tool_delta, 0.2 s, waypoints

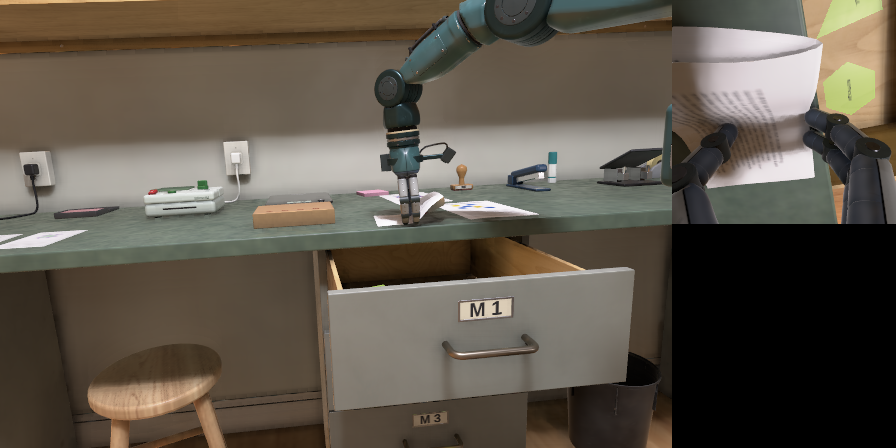R 131 133 773, 7 100 1, -10 2 -99, 49, tips 0 -43 122, 10 22 124, -10 21 123. Camera 336, -1 18 98, 100 5 0

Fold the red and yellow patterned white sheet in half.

R498495500500500494501t500499500i500500500m500500500
